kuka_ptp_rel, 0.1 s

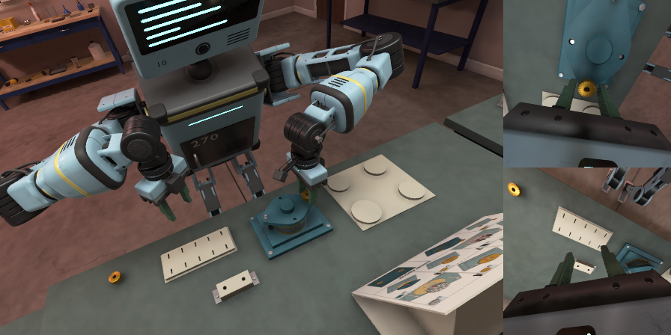R joints 128 46 -77 124 -72 103 -138, 392 -183 193, 0 0 -100, -62 79 0, 50. L joints 138 36 -106 115 102 -80 169, 444 138 104, 0 0 -100, -100 -5 0, 40. Torso joints 384. Base. Camera 883 -104 676, -72 18 -67, 37 91 -16

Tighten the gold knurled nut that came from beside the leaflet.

L: PTP_REL {A1 -0.04, A2 -0.12, A3 0.01, A4 -0.12, A5 0.01, A6 -0.02, A7 0.12}
